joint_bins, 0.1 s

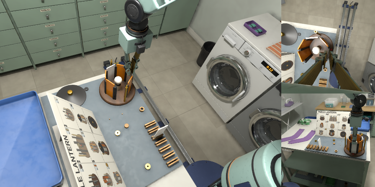R joints 66 42 95 0 42 -156, 363 -749 981, 0 0 -100, -100 0 0, 11. Torso joints 155. Camera 712 -229 1686, -38 -43 -82, -87 48 15

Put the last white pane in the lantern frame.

128 126 128 128 130 128 16 128
